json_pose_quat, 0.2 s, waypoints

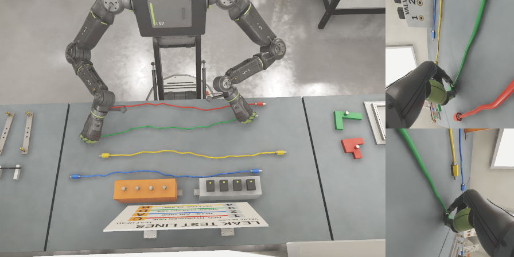R 482 -399 14, 1 -71 -70, 99 9 -8, 3, tips 15 35 124, 15 61 126, 6 44 66, -10 40 58, -22 41 53. L 411 335 15, -12 70 -71, -99 -10 7, 3, tips 16 -33 124, 16 -59 126, 6 -44 68, -10 -40 60, -21 -39 54. Base. Camera 937 58 1140, -39 1 -92, 4 100 -1
{"right": {"position": [0.482, -0.399, 0.014], "rotation": [0.260, 0.611, 0.691, -0.285], "gripper": 0.003, "thumb": [0.015, 0.035, 0.124], "index": [0.015, 0.061, 0.126], "middle": [0.006, 0.044, 0.066], "ring": [-0.010, 0.040, 0.058], "little": [-0.022, 0.041, 0.053]}, "left": {"position": [0.411, 0.335, 0.015], "rotation": [0.231, -0.676, 0.630, 0.304], "gripper": 0.003, "thumb": [0.016, -0.033, 0.124], "index": [0.016, -0.059, 0.126], "middle": [0.006, -0.044, 0.068], "ring": [-0.010, -0.040, 0.060], "little": [-0.021, -0.039, 0.054]}, "base": [0.000, 0.000, 0.000]}

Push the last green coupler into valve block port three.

{"right": {"position": [0.483, -0.394, 0.021], "rotation": [0.257, 0.608, 0.695, -0.285], "gripper": 0.000, "thumb": [0.018, 0.062, 0.112], "index": [0.021, 0.033, 0.112], "middle": [0.006, 0.044, 0.064], "ring": [-0.010, 0.041, 0.057], "little": [-0.021, 0.041, 0.052]}, "left": {"position": [0.413, 0.331, 0.021], "rotation": [0.227, -0.672, 0.635, 0.306], "gripper": 0.000, "thumb": [0.018, -0.060, 0.112], "index": [0.020, -0.032, 0.113], "middle": [0.006, -0.044, 0.066], "ring": [-0.010, -0.040, 0.058], "little": [-0.021, -0.040, 0.053]}}
